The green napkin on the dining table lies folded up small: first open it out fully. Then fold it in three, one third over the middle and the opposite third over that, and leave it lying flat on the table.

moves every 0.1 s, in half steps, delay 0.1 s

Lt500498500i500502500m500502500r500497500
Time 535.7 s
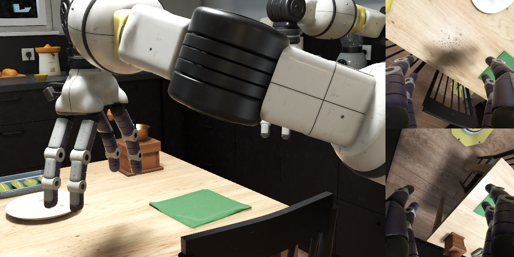C512 R569571607500600500462500408202t529383735i529616735m471616735r471384735e669504666 L449575493500600500538500593202t529617735i529383735m471383735r471617735e510509394

Lt500502498i500503500m500503500
Lt500480507i500514504m500514504r500486504
Lt500479507i500514504m500514504r500486504
Lt500479507i500514504m500514504r500486504
Lt500479505i500514503m500514503r500486503
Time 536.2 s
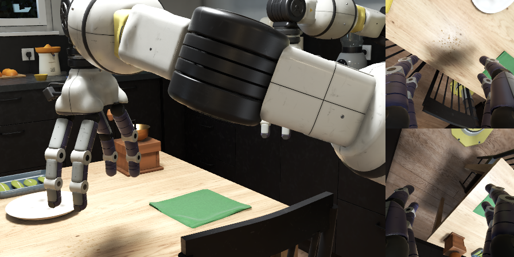C512 R569571607500600500462500408202t529383735i529616735m471616735r471384735e669504666 L449575493500600500538500593175t529598741i529397738m471397738r471603738e510509394

Lt500479504i500514503m500514503r500486503
Lt500479503i500514502m500514502r500486502
Lt500480502i500514502m500514502r500486502
Lt500484501i500514502m500514502r500486502
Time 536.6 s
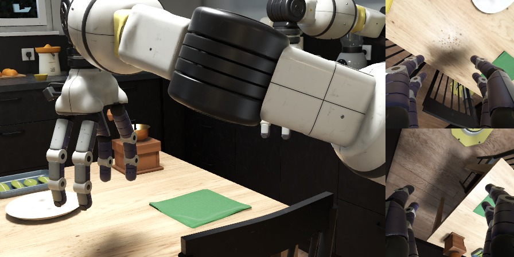C512 R569571607500600500462500408202t529383735i529616735m471616735r471384735e669504666 L449575493500600500538500593134t529572745i529413741m471413741r471587741e510509394

Lt500489499i500514501m500514501r500486501
Lt500494499i500514501m500514501r500486501
Lt500494498i500514500m500514500r500486500
Rt500501500i500499500m500499500r500501500 Lt500489497i500506500m500506500r500494500
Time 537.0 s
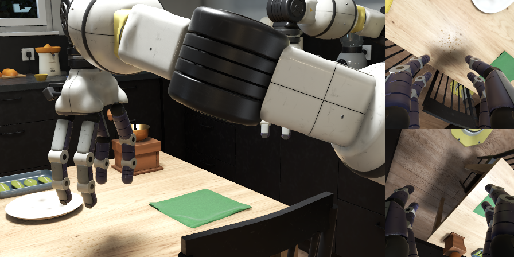C512 R569571607500600500462500408202t529383735i529616735m471616735r471384735e669504666 L449575493500600500538500593102t529558745i529430743m471430743r471569743e510509394

R500500500500474500500t500512500i500488500m500488500r500512500 L506500510500496500500t500470488i500473494m500473494r500527494
R500500500500434500500 L517500527500490500500t500480491i500469492m500469492r500531492
R501502502500408500500t500510499i500489499m500489499r500511499 L527500544500484500500i500481493m500481493r500518493
R500502500500406500500t500506499i500490499m500490499r500510499 L532502553500480500500i500498496m500498496r500502496
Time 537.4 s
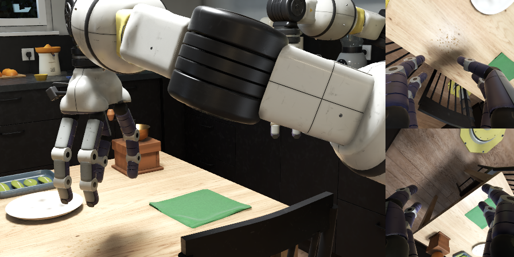C512 R569571607500600500495500400184t529395735i529605735m471605735r471395735e669506666 L451575497500600500533500594096t529532735i529410737m471410737r471590737e510509395

R500500500500408500500t500505500i500489500m500489500r500511500 L535502558500478500500i500507499m500507499r500493499
R500500500502408499500t500506500i500488500m500488500r500512500e492516502 L539504565500476500500i500510499m500510499r500490499
R500502500503408501500t500508500i500487500m500488500r500513500 L545506571500476500500i500511500m500511500r500489500
R500502500501408502500t500508500i500488500m500488500r500512500 L546506573500474500500i500511500m500511500r500489500e505484551
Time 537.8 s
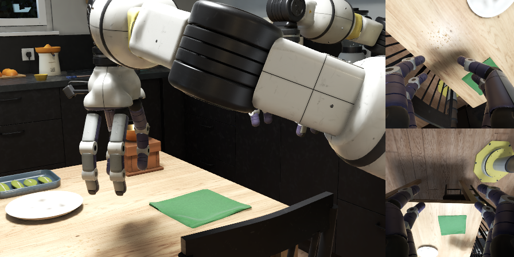C512 R569571607500600500564499423163t529402734i529591735m471591735r471409735e667512668 L459576510500600499515501599089t529533735i529418735m471418735r471582735e510507404

R500502500500406500500t500508500i500488500m500488500r500512500 L545508574502474499500i500512500m500512500r500488500e507484550
R500500500502406499500t500508500i500488500m500487500r500512500 L545508574502474499500i500512500m500512500r500488500
R499500498503406501500t500509500i500488500m500488500r500512500 L545512574503474501500i500512500m500512500r500488500
R500500500501408502500t500510500i500488500m500488500r500512500 L545514574503474501500i500512500m500512500r500488500
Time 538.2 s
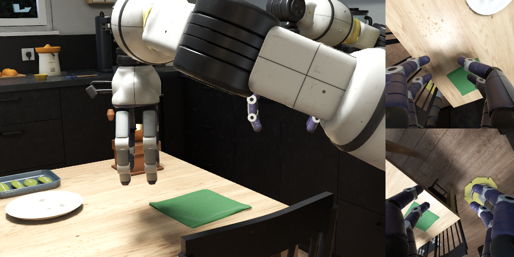C512 R569571607500600500599500488137t529413734i529576734m471576734r471424734e664517668 L469578526500600499494501600075t529533735i529432735m471432735r471568735e511504416

R500502500500408500500t500510500i500488500m500488500r500512500 L546514573502474499500i500512500m500512500r500488500
R500502500500406500500t500510500i500488500m500488500r500512500e493512500 L546516573502472499500i500512500m500512500r500488500
R500502500501406502500t500510500i500488500m500488500r500512500 L544520572503472501500i500512500m500512500r500488500
R500498500501406502500t500510500i500488500m500488500r500512500 L542522570503474501500i500512500m500512500r500488500e512498554
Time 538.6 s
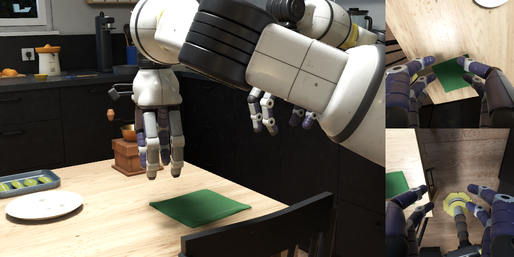C512 R569572607500600499582500557110t529426734i529562734m471562734r471438734e663522669 L479582542500600499472501596061t529533735i529446735m471446735r471553735e513503429

R500500500501406502500t500512500i500488500m500488500r500512500 L542526570503474501500i500512500m500512500r500488500e513498553
R498502501502412499500t500512500i500488500m500488500r500512500 L539528565502476499500i500513500m500512500r500488500e512502551
R500500500502410499500t500512500i500488500m500488500r500512500 L538528559502476499500t500499500i500507500m500507500r500493500
R499500498501412502500t500512500i500488500m500488500r500512500 L531530551503478501500t500491497i500512497m500512497r500488497
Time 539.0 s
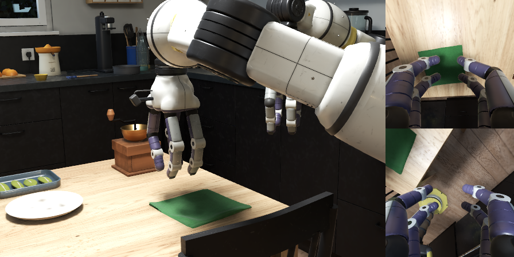C512 R569571607500600500523500597081t529441734i529547734m471547735r471453734e661526669 L488587557500600499453501588046t529533735i529461735m471461735r471539735e516503442

R500502500501410502500t500512500i500488500m500488500r500512500 L527532544503482501500t500500499i500505500m500505500r500495500
R501500502500408500500t500512500i500495500m500495500r500505500 L522528536503486501500t500496499i500509498m500509498r500491498
R500500500500426500500t500512500i500495500m500495500r500505500 L516520526503488501500t500505501i500499501m500500501r500501501
R499500498502462499500t500512500 L508512514t500503501i500499501
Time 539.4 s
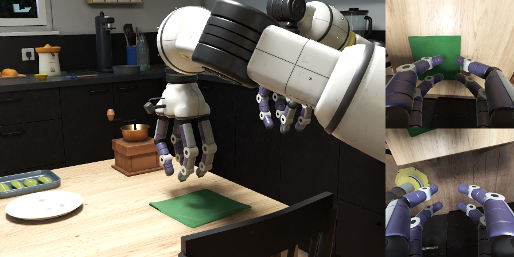C512 R569571607500600499455501589054t529456734i529536734m471536734r471464734e659531669 L494593566500600499441501581033t529529733i529470733m471469733r471530733e518505451

R500502500502492499500t500501499i500496499m500496499r500504499
Rt500506498i500486497m500486497r500514497
Rt500501500i500499500m500499500r500501500
Rt500510498i500491497m500491497r500509497
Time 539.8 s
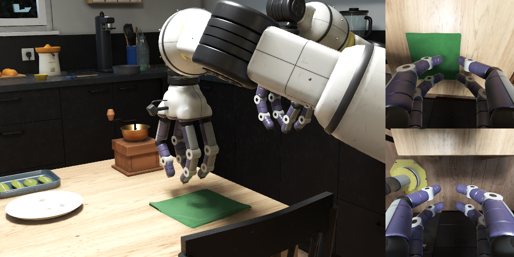C512 R569571607500600500446500584035t529466733i529526733m471526733r471474733e658532669 L494594567500600500440500580039t529532734i529467735m471468734r471532734e518506452

Rt500501502i500507502m500507502r500493502 L500502500
Rt500501501 L499520498
L501540497
L501552497
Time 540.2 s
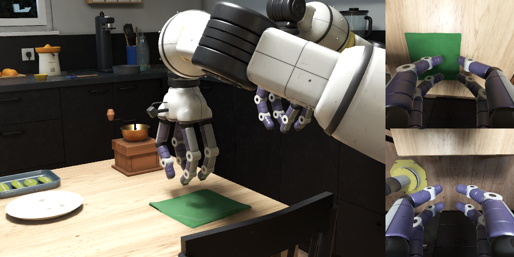C512 R569571607500600500447500585038t529468734i529531734m471531734r471469734e658532669 L494597567500600500440500580039t529532734i529467735m471468734r471533734e518506452

R500500500 L500550500
L502544499
L499540498
L499528498
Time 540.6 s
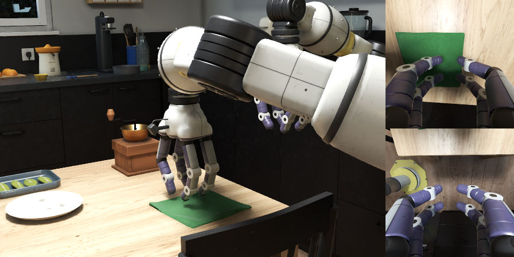C512 R569571607500600500447500585039t529468734i529533735m471533735r471467735e658532669 L494608567500600500440501580039t529532734i529467735m471468734r471533734e516511452

L500520500
hold
L502508499
Lr500501501
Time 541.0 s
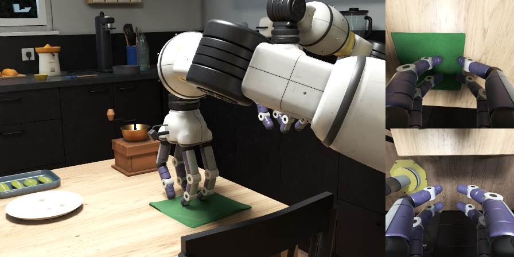C512 R569571607500600500447500585039t529468734i529533735m471533735r471467735e658532669 L494610567500600500440500580039t529532734i529467735m471468734r471532734e515513451

hold
L501508502
L508508509t500501501m500499501e505500511
L517508520500502500500e509498523
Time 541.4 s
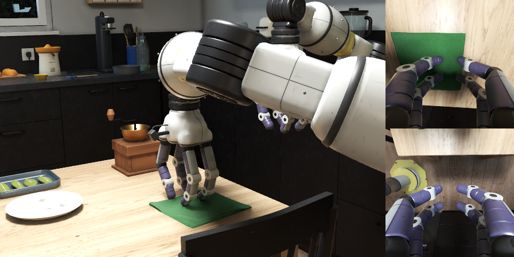C512 R569571607500600500447500585039t529468734i529533735m471533735r471467735e658532669 L494610567500600500440500580039t529532734i529467735m471468734r471532734e515513451

R500500500 L527508533500504500500e511500530
L532508537500506500500
L533508539499506498500t500502500i500499500r500502501
L536508544499506498500
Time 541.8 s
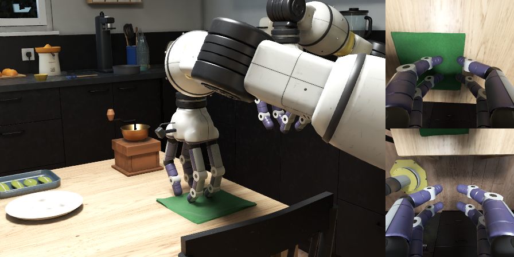C512 R569571607500600500447500585039t529468734i529533735m471533735r471467735e658531669 L500610573500600500443500582039t529532735i529467735m471468735r471532734e517512457

L535508542500506500500m500499500
L533508539
L526506531500504500500
L520506525t500501501
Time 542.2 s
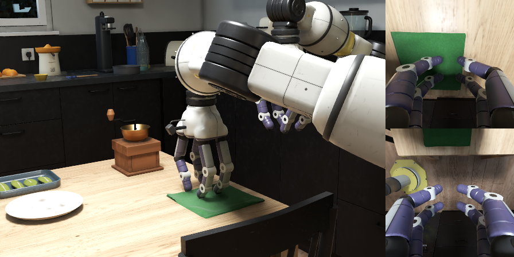C512 R569571607500600500447500585039t529468734i529533735m471533735r471467735e658532669 L506610582500600500445500584040t529533734i529467734m471467735r471532734e521513465

L512506516
Lr500503501
hold
hold
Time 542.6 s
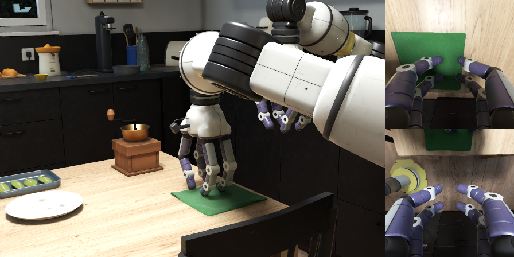C512 R569571607500600500447500585039t529468734i529533735m471533735r471467735e658532669 L509610585500600500446500584040t529533735i529467734m471467735r471532734e522514468

L500502500t500495500i500505500m500505500r500496500
L500498500
Lt500494500i500505500m500505500r500495500
Lt500494500i500505500m500505500r500495500
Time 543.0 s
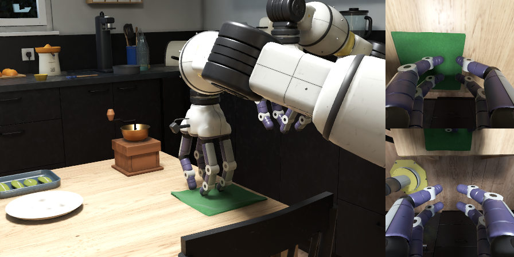C512 R569571607500600500447500585039t529468734i529533735m471533735r471467735e658532669 L509610585500600500446500584032t529528735i529471734m471471735r471529734e522514468

L500500500t500495500i500505500m500505500r500495500
Lt500494500i500505500m500505500r500495500
Lt500494500i500505500m500505500r500495500
Lt500494500i500505500m500505500r500495500
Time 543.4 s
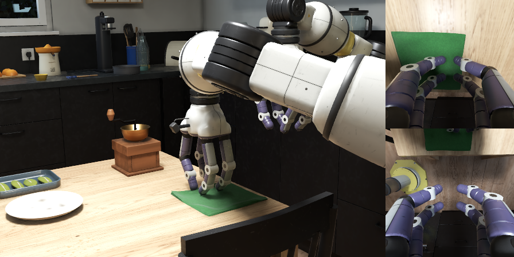C512 R569571607500600500447500585039t529468734i529533735m471533735r471467735e658532669 L509610585500600500446500584019t529521735i529477735m471477735r471523735e522514468

Lt500494500i500505500m500505500r500495500
Lt500494500i500505500m500505500r500495500
Lt500494500i500505500m500505500r500495500
Lt500494500i500505500m500505500r500495500
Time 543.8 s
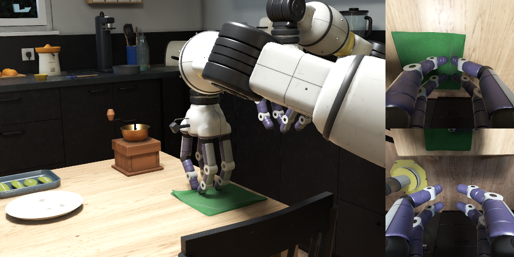C512 R569571607500600500447500585039t529468734i529533735m471533735r471467735e658532669 L509610585500600500446500584006t529514735i529482735m471483735r471518735e522514468

Lt500494500i500505500m500505500r500495500
Lt500494500i500505500m500505500r500495500
Li500506500m500505500r500495500
Li500507499m500506500r500495500
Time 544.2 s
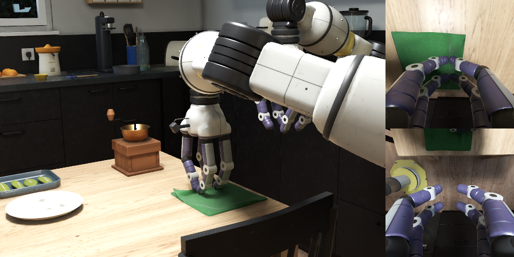C512 R569571607500600500447500585039t529468734i529533735m471533735r471467735e658532669 L509610585500600500446500584000t529509736i529485736m471488735r471512735e522514468

Lt500497498i500503498m500506499r500494499
Lt500495498i500506498m500503499r500497499
Lt500487494i500517492m500514493r500486493
Lt500483492i500524489m500521489r500479489
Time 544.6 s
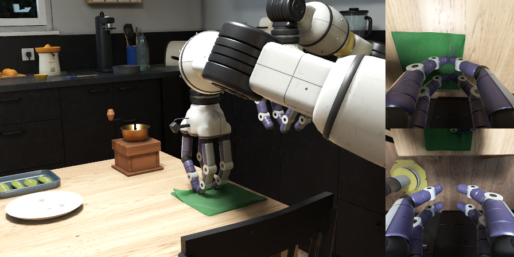C512 R569571607500600500447500585039t529468734i529533735m471533735r471467735e658532669 L509610585500600500446500584000t529508736i529486736m471490736r471511736e522514468

Lt500492495i500515492m500512493r500488493
Lt500510498i500497497m500492498r500507498
Lt500519499i500482499m500478500r500521500
Lt500524500i500478501m500477501r500523501
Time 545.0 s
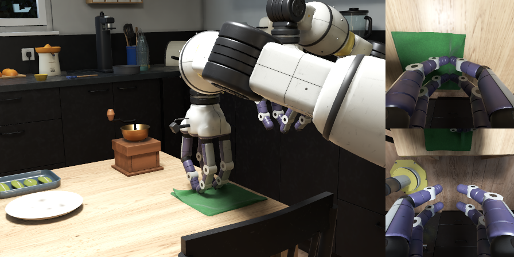C512 R569571607500600500447500585039t529468734i529533735m471533735r471467735e658532669 L509610585500600500446500584000t529512734i529487733m471488733r471513733e522514468

Lt500518501
Li500493500
Lt500502500
hold
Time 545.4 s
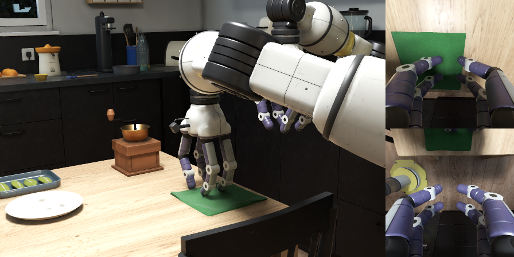C512 R569571607500600500447500585039t529468734i529533735m471533735r471467735e658532669 L509610585500600500446500584043t529534735i529466735m471467735r471533734e522514468

hold
L500502500
hold
hold
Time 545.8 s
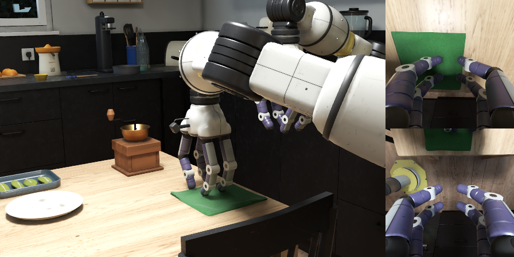C512 R569571607500600500447500585039t529468734i529533735m471533735r471467735e658532669 L509610585500600500446500584042t529534735i529466734m471467735r471533734e522514468

hold
hold
hold
hold
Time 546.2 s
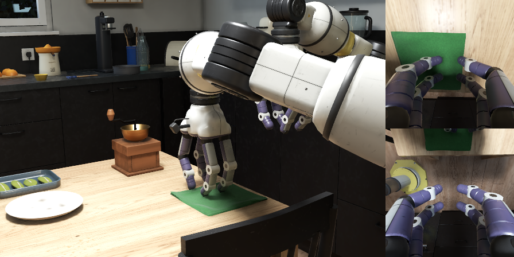C512 R569571607500600500447500585039t529468734i529533735m471533735r471467735e658532669 L509610585500600500446500584042t529534734i529466734m471466735r471533734e522514468

hold
hold
hold
Lt500495500i500504500m500505500r500496500
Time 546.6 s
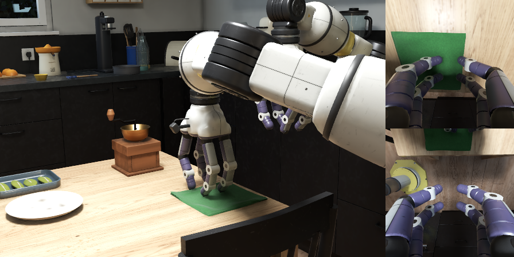C512 R569571607500600500447500585039t529468734i529533735m471533735r471467735e658532669 L509610585500600500446500584042t529534734i529466734m471466735r471533734e522514468

hold
Lt500495500i500504500m500505500r500495500
Lt500495500i500504500m500505500r500495500
Lt500495500i500504500m500505500r500495500
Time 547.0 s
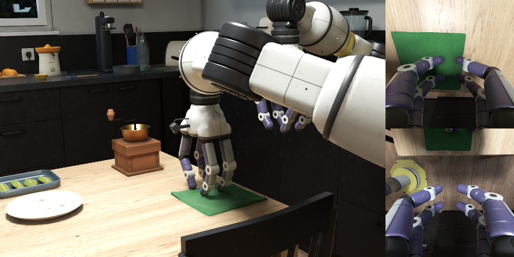C512 R569571607500600500447500585039t529468734i529533735m471533735r471467735e658532669 L509610585500600500446500584031t529528734i529471734m471472735r471528734e522514468

Lt500495500i500504500m500505500r500495500
Lt500495500i500504500m500506500r500495500
Lt500495500i500504500m500505500r500495500
Lt500495500i500504500m500506500r500495500
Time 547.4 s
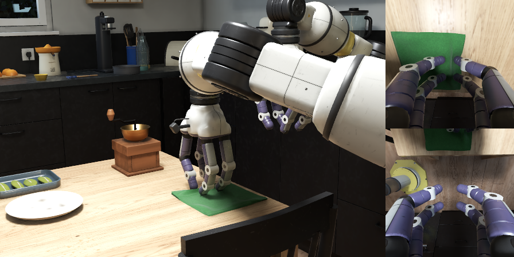C512 R569571607500600500447500585039t529468734i529533735m471533735r471467735e658532669 L509610585500600500446500584021t529522735i529475734m471478735r471523734e522514468

Lt500495500i500504500m500506500r500495500
Lt500495500i500504500m500506500r500495500
Lt500495500i500504500m500506499r500495500
Lt500495500i500504500m500506499r500495500
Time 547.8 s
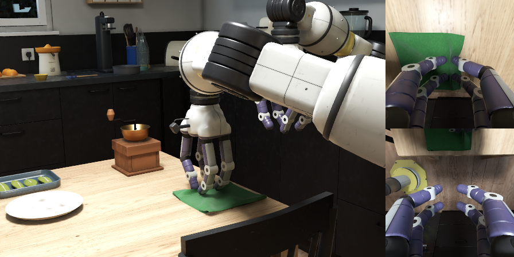C512 R569571607500600500447500585039t529468734i529533735m471533735r471467735e658532669 L509610585500600500446500584011t529516735i529480734m471484735r471517734e522514468

Lt500495500i500504500m500506500r500495500
Lt500495500i500504500r500495500
Lt500495500i500504500m500505500r500495500
Lt500495500i500504501m500506500r500494500
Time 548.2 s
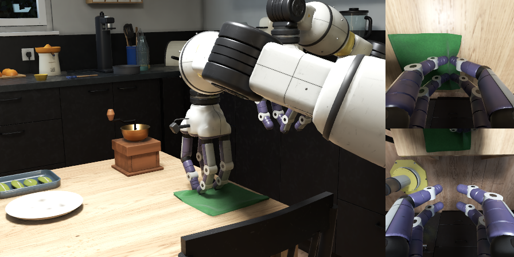C512 R569571607500600500447500585039t529468734i529533735m471533735r471467735e658532669 L509610585500600500446500584000t529510735i529484734m471489735r471513735e522514468

Lt500495500i500505500m500506499r500493499
Li500506499m500503498r500497498
Lt500496498i500504498m500506497r500494497
Lt500489495i500515494m500517493r500483493
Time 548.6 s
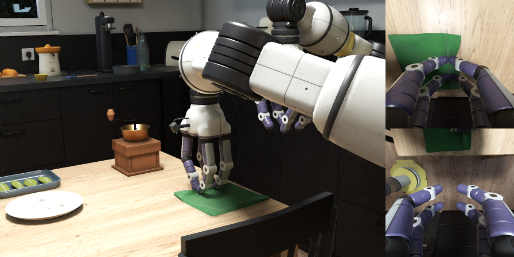C512 R569571607500600500447500585039t529468734i529533735m471533735r471467735e658532669 L509610585500600500446500584000t529509736i529484736m471489736r471513736e522514468

Lt500481490i500527487m500528487r500472487
Lt500474487i500536482m500538481r500463481
Lm500537480
Lt500475487
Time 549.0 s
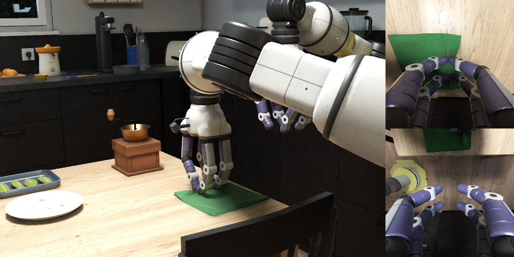C512 R569571607500600500447500585039t529468734i529533735m471533735r471467735e658532669 L509610585500600500446500584000t529508736i529485735m471490736r471512736e522514468

hold
hold
Lm500534482
hold
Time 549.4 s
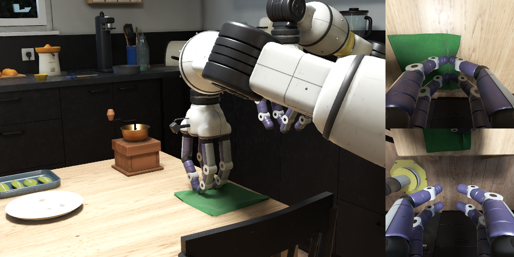C512 R569571607500600500447500585039t529468734i529533735m471533735r471467735e658532669 L509610585500600500446500584000t529508735i529485735m471493735r471510735e522514468

hold
hold
hold
hold
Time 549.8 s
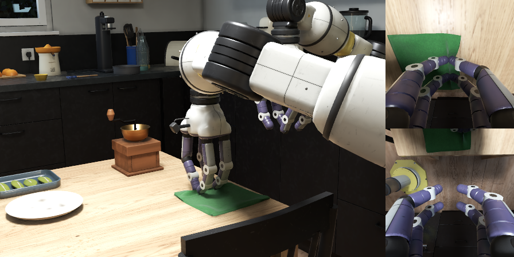C512 R569571607500600500447500585039t529468734i529533735m471533735r471467735e658532669 L509610585500600500446500584000t529508735i529485735m471492735r471511735e522514468

hold
hold
hold
hold
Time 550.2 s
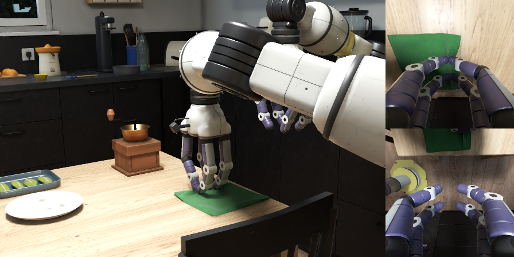C512 R569571607500600500447500585039t529468734i529533735m471533735r471467735e658532669 L509610585500600500446500584000t529508735i529485735m471492735r471511735e522514468

hold
hold
hold
hold
